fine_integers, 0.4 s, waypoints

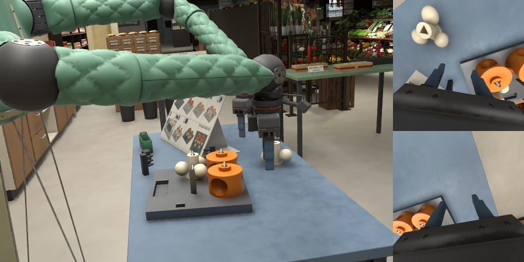R 908 -242 1018, 0 0 -100, 2 -100 0, 62. L 854 174 971, -1 0 -100, -42 -91 0, 62. Base. Camera 870 -1137 1354, -14 95 -27, 99 12 -8
90822,-24177,101767,-31406,-369,-3,6228,85406,17408,97055,30645,-6759,-85,6249,0,0,0

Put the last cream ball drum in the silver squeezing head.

90802,-24150,101716,-31417,-371,18,6228,95501,24310,94813,30681,-6759,-20,6249,6,7,-1
